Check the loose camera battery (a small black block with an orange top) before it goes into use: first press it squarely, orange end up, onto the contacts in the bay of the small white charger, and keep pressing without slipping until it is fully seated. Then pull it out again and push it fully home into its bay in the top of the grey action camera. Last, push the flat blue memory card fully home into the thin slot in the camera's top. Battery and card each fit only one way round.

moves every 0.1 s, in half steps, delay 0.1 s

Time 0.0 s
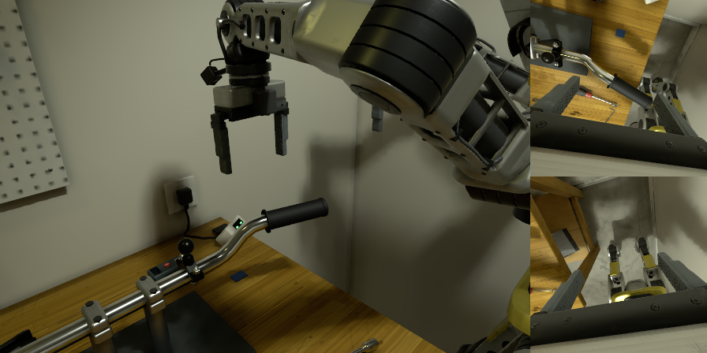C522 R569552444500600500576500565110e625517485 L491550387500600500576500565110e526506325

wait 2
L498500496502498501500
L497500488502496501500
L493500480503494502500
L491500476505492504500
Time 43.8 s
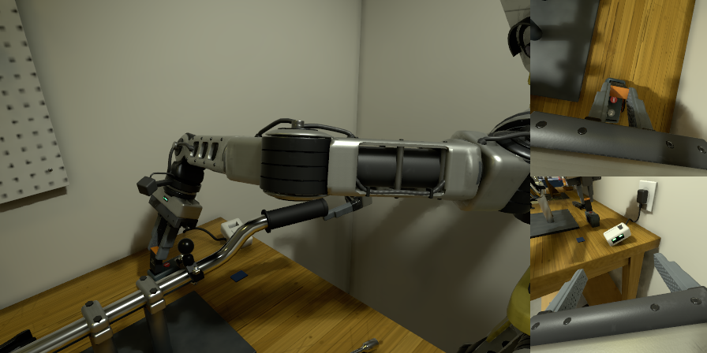C522 R523599443405525479474479594100e640589486 L438597392457588478436488576025e505537348

L506502502
L506502502501500498500
L502504501503500492500
L497506500505498484500
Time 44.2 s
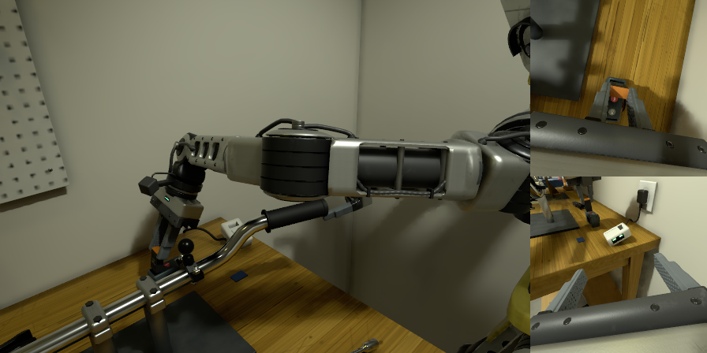C522 R523599443405525479474479594100e640589486 L438597392459588479436488576025e505537348

L494510498504498478500
L493514500503500475500
L493516500503500480500
L497518500502500487500
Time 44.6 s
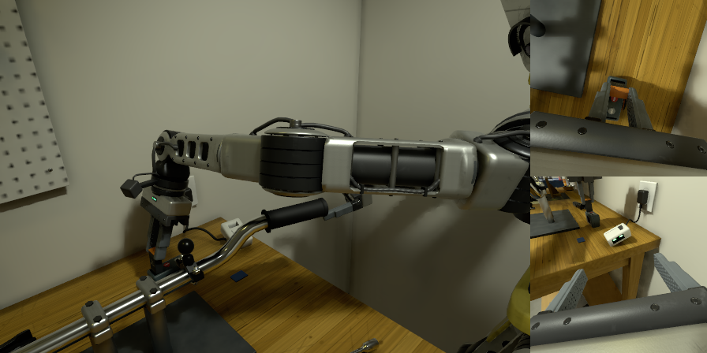C522 R523599443405525479474479594100e640589486 L437597392474595481433497575025e504538355

hold
L500518500
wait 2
L500510500
L500504500
L501498498
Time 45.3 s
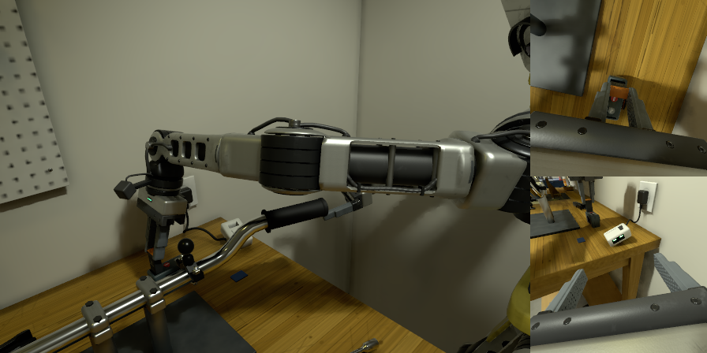C522 R523599443405525479474479594100e640589486 L437597392476595481433498575025e504538355

L501492498499500502500
L502490501497500510500
L505492504495500521500
L504496501495500526500
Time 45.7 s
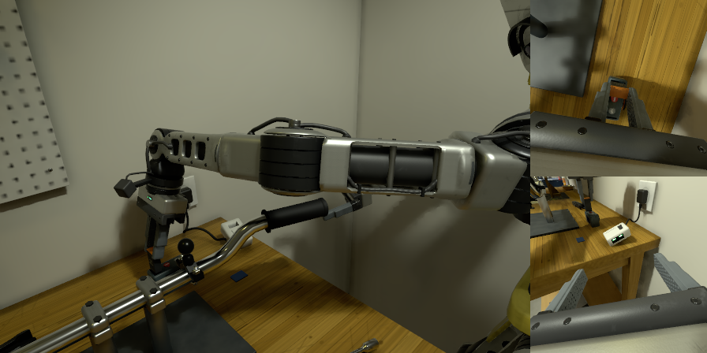C522 R523599443405525479474479594100e640589486 L437596392471594480434495575025e504537352

L504498501497500525500
L504500501496500515500
hold
hold
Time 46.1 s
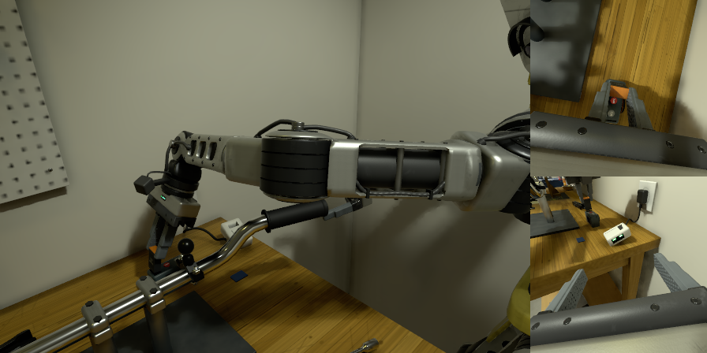C522 R523599443405525479474479594100e640589486 L438596392458588478435488575025e505537348

hold
hold
hold
L502498504
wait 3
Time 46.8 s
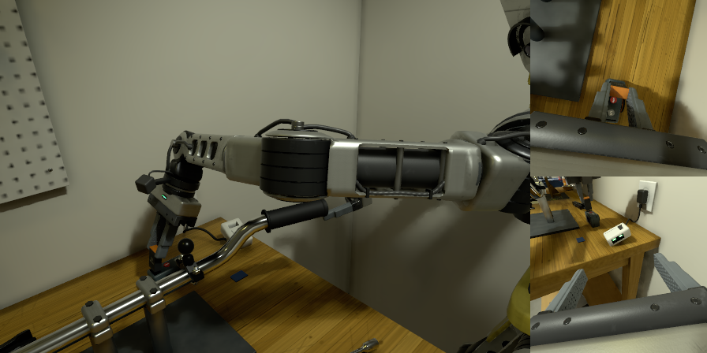C522 R523599443405525479474479594100e640589486 L438596392458588478435488575025e505537348

L499500502
L498502503499500502500
L498504503
L500504500
L500504500
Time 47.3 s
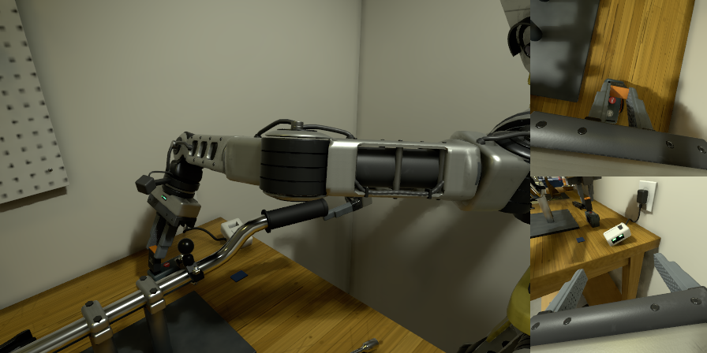C522 R523599443405525479474479594100e640589486 L437596392457588477435488575025e505537349

hold
L503500502
L506500502e502492497
L507500500
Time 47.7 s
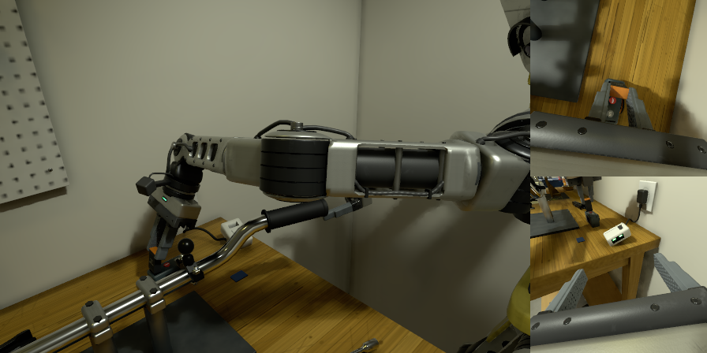C522 R523599443405525479474479594100e640589486 L437597392458588477435488575025e505537349

L506500502501502498500
L502502501502500491500
L497504500503498482500
L494508498505498476500
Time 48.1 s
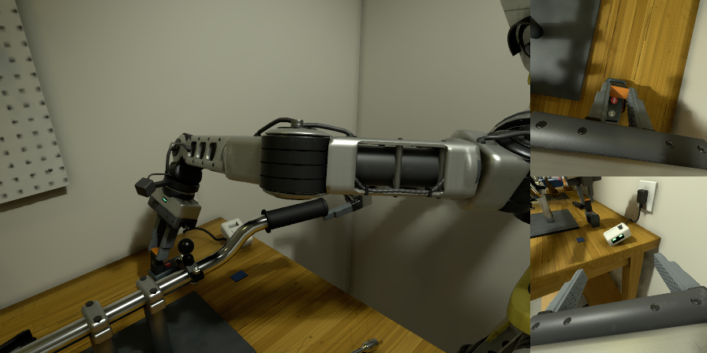C522 R523599443405525479474479594100e640589486 L438598392464591478434491575025e505537350

L491508498505500476500
L493506500503500482500
L496504502
hold
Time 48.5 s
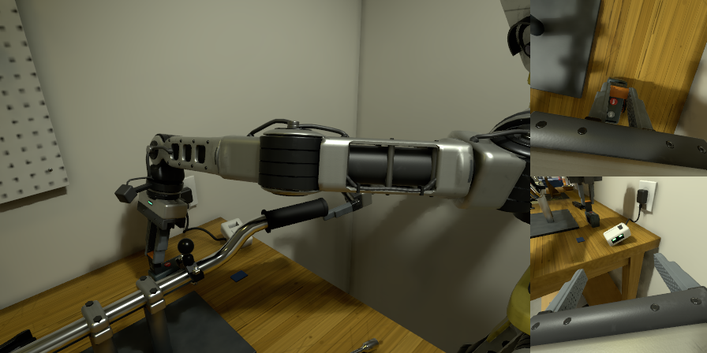C522 R523599443405525479474479594100e640589486 L436599392476595481433498574025e504539356

L502498501500500500500
L502498501
hold
L502500501
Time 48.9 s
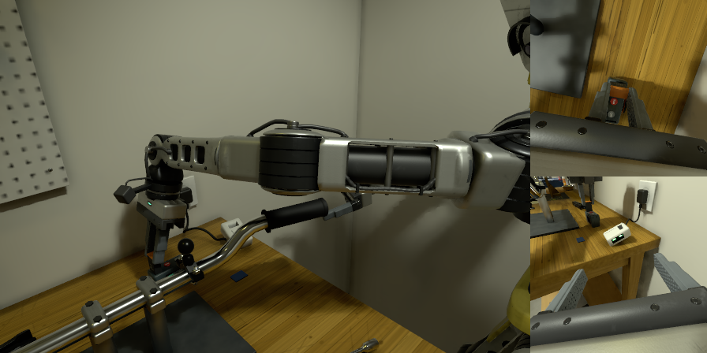C522 R523599443405525479474479594100e640589486 L436599392476595481433498574025e504539356

L501506498
L501512498
L501516498
L500518500
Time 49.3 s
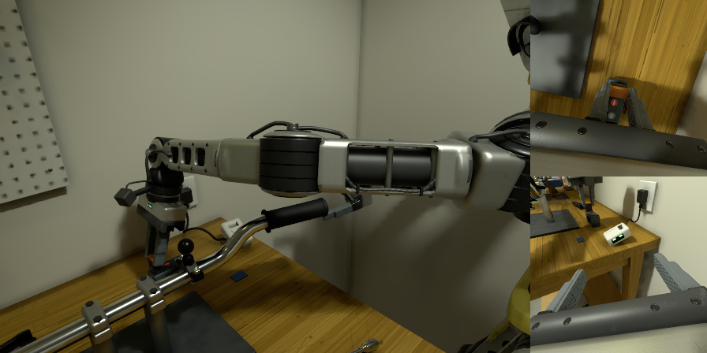C522 R523599443405525479474479594100e640589486 L436601392476595481433498574025e504540356

L500518500
L502520501
L503518500
L503516500
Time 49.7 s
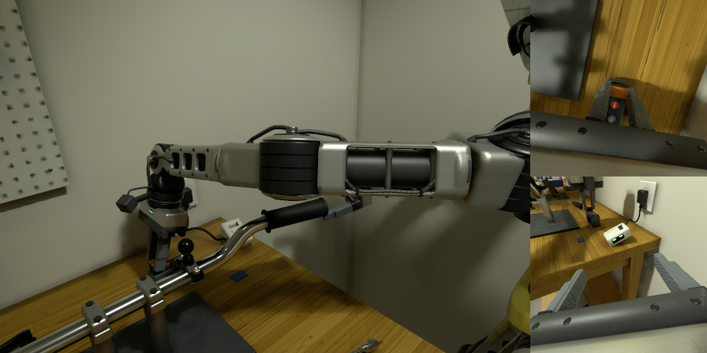C522 R523599443405525479474479594100e640589486 L436604392475595481433498574025e504541356

L503516500
L500516500
hold
hold
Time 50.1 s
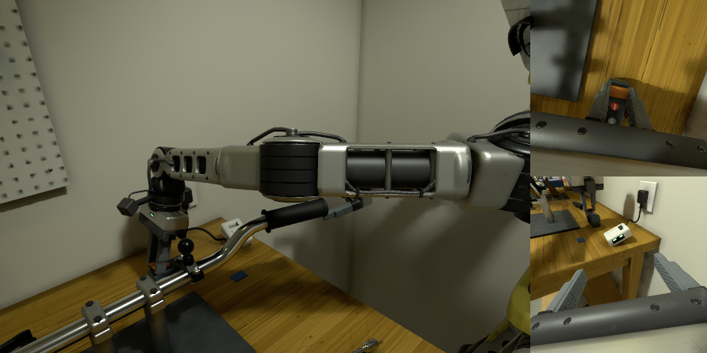C522 R523599443405525479474479594100e640589486 L436605392476595481433498574025e504541357

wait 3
L500510500
L502506501
L502502501
L502498501500500500525
hold
L502498501
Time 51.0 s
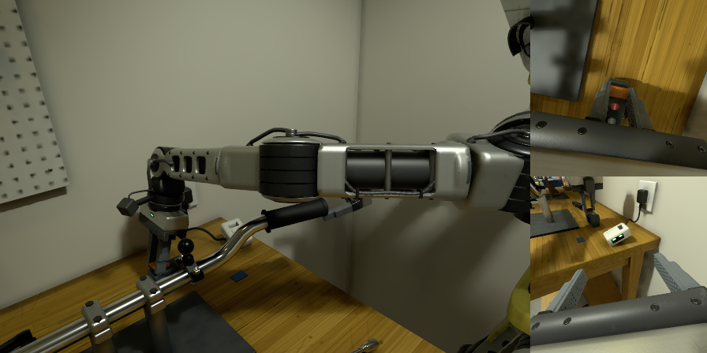C522 R523599443405525479474479594100e640589486 L436605392476595481433498574050e504541356

hold
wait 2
R500496503 L502494501
R500482503e500482503 L502482501e500478503
R500464503e500464503 L502464501e500462503
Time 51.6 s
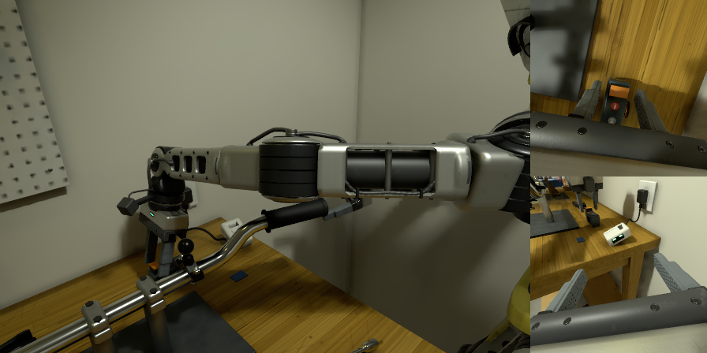C522 R523599443405525479474479594100e640588486 L436604392476595481433498574050e504540356

R502454504e500454503 L500452503e500454503
R502454504e500454503 L500452500e500458500
R501460506e502458501 L502458501e499460502
R502474504e502470497 L504472501e499468502
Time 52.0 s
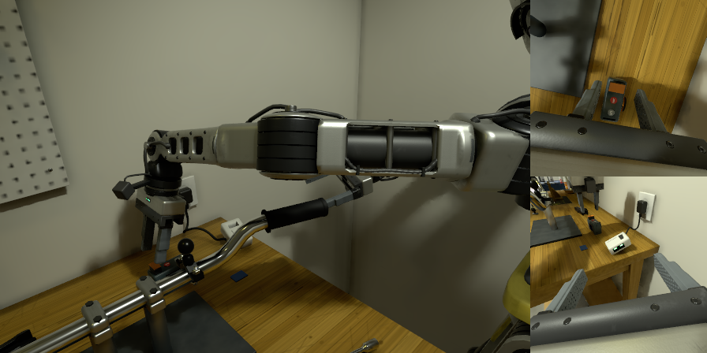C522 R523589443405525479474479594100e640578487 L436595392476595481433498574050e504530356

Re504486498
hold
hold
hold
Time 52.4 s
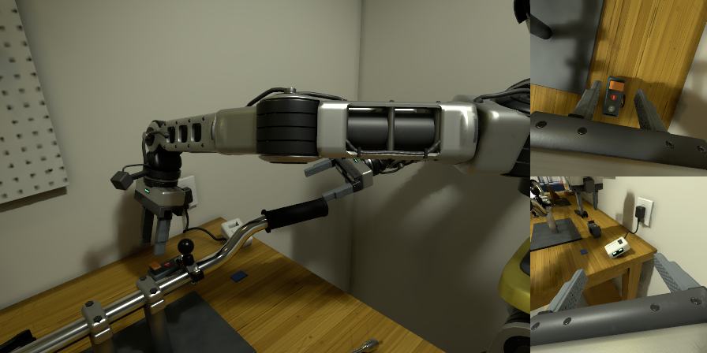C522 R523587443405525479474479594100e640576486 L436593392476595481433498574050e504528356

hold
R509506519494504495500 L519488519500502500540
R516512539489510492500 L539478539497508500540
R527514567484516488500 L555472550486528502532
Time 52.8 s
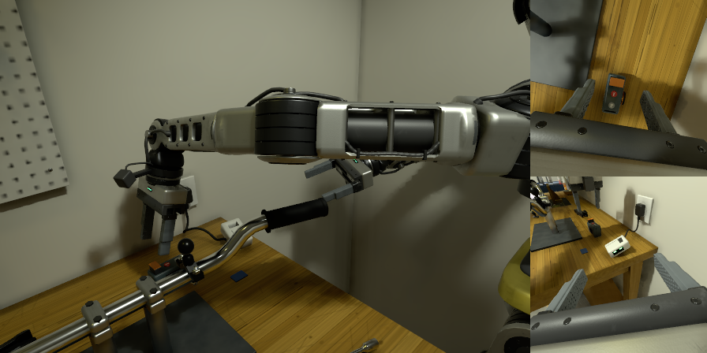C522 R523588444406528480475484595100e641577487 L439592395476595481435499576090e504527356

R509496502500500503500 L506492499499498502500
L483504480507484500500
hold
R507500508500500500500 L505494506
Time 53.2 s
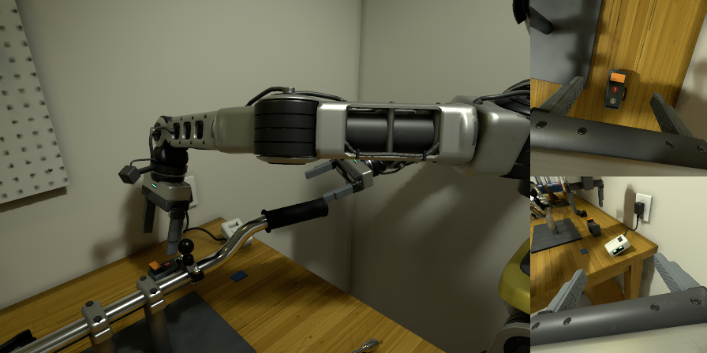C522 R523588443406527480475483595100e641577486 L439591395475595481435498576100e504527356

hold
R503498502
R497498500 L503496502
R492500494
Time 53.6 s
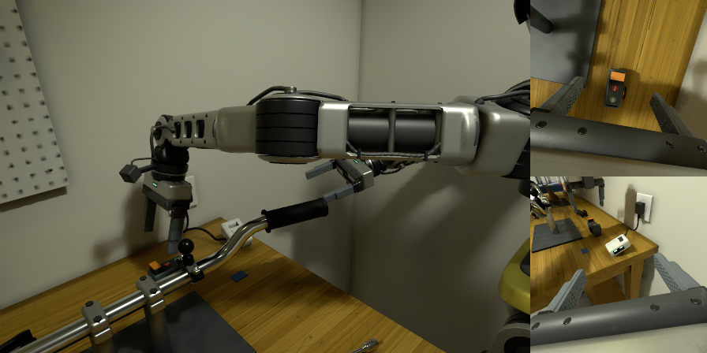C522 R523588443406527480475483595100e640577486 L440591395475595481435498576100e504527356

R487500490
R490498490
R497498498
hold
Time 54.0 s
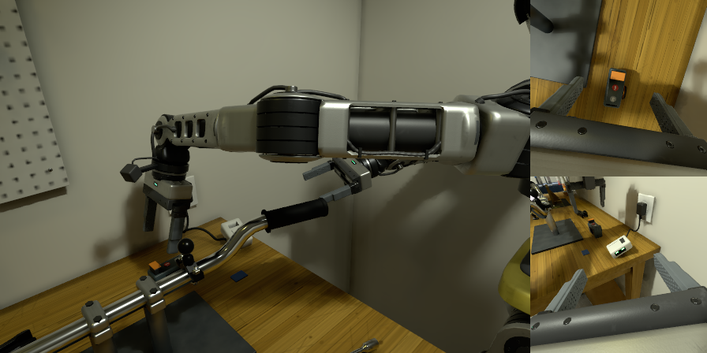C522 R522588442406527480475483595100e638577485 L440591395475595481435498576100e504528356

hold
R502514491495500494500 L520492520
R506528485491502486500 L540484540497506500500
R511540478487502480500 L551480548488530503500
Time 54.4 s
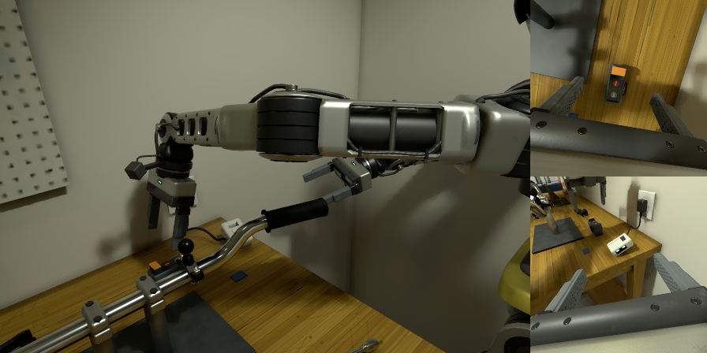C522 R522590440407531479475488596100e637577484 L444589399475595480436499577100e504526356

R514546471485502476500 L551484548475554507500
R516550465485502474500 L551488545468562506500
R519550464486502472500 L547490545465562504500e503480530
R522550464486502472500 L543496539460562503500e505480534
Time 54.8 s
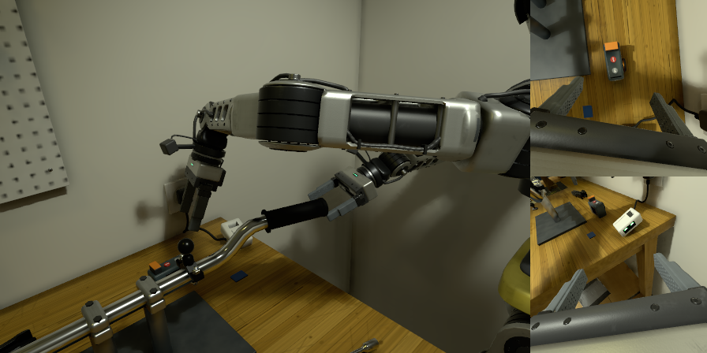C522 R526601433414545477475503597100e635578483 L454586409461589474473516595100e505523359

R523548465486502472500 L540498537459560502500e505484536
R528548466487500470500 L538500536457558501500e506490539
R529544467490500470500 L534502538456556499500e508490546
R532542467491500471500 L534502538454554498500e511490553
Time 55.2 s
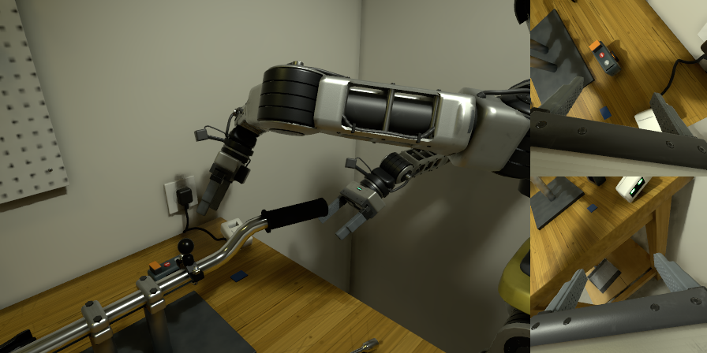C522 R531611426425560472479517596100e633579481 L463586417447579468515546588100e506520368

R533542465490500473500 L535500536451552499500e509502552
R539540464491500471500 L533502532450550497500e509512549
R542536464491500471500 L533510529448548496500
R543534465493500470500 L530510530446546495500
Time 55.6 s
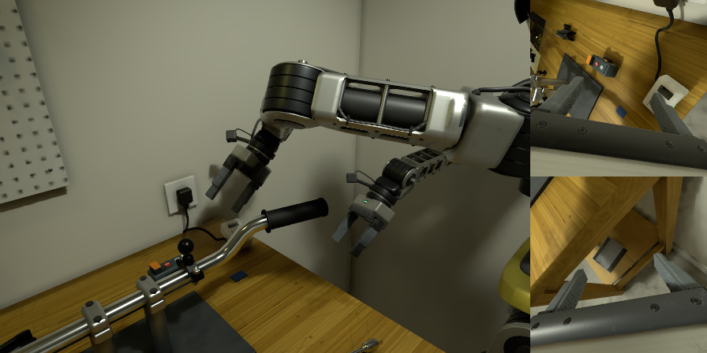C522 R539619418439572468484527595100e631580479 L470587424435567463543572554100e508521379

R545532466494500471500 L530508530444544496500
R540526473495500476500 L529510529442540494500
R532520477495500479500 L530514527440538493500
R517510488 L530518527438536494500
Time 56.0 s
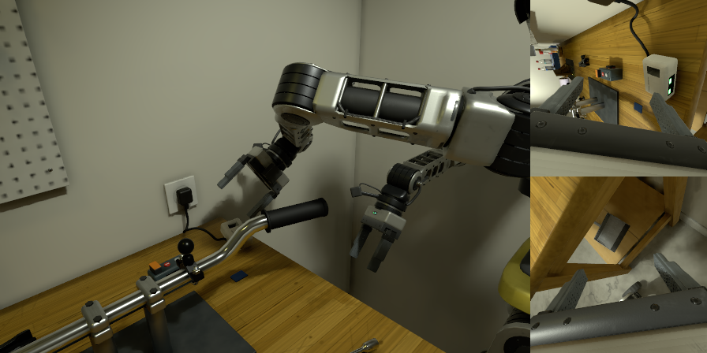C522 R548625412453581465489534594100e629580477 L476589431426553458556582504100e513523392

R505504496 L525518526436534492500
L524524525434530491500e539526561
L523528522434528491500e540532557
L520536517434526491500e537546550
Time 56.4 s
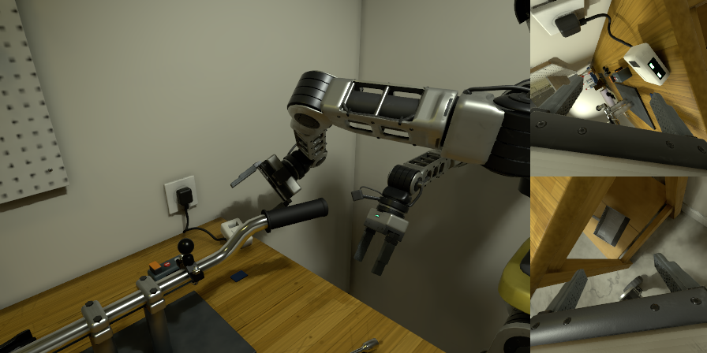C522 R549626412454582465490534593100e629581477 L482594436418536455556568452100e521529405

Re500500500 L514544511436522490500e531560535
L508550506449516492500e522566521
L502550501466510495500e514562508
L498532499482506497500e506540502
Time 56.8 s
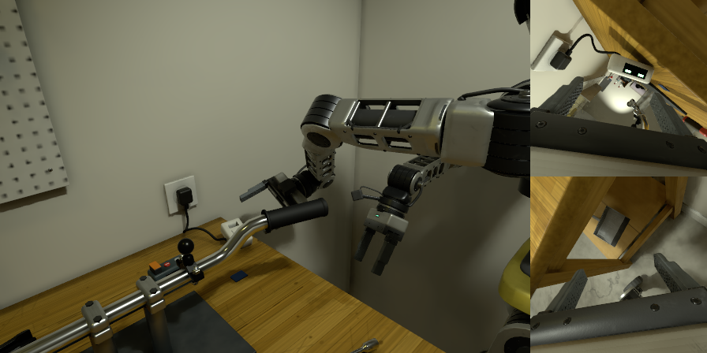C522 R549626412454582465490534593100e629581477 L484605437414524454552541425100e526543410

Le500514497
hold
L500500500
hold
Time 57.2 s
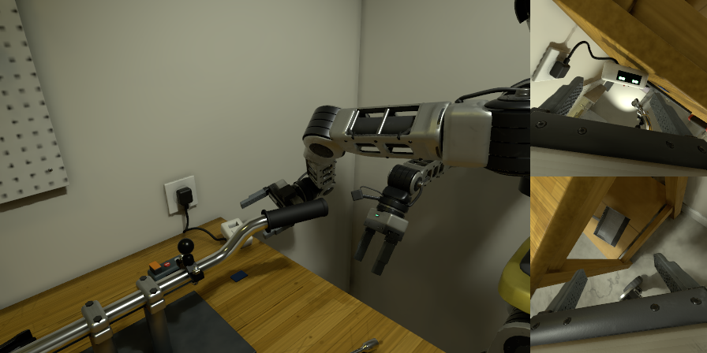C522 R549626412454582465490534593100e629580477 L483606437414523454551539423100e526544410

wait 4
L498500499
hold
hold
hold
L493504490497500500496
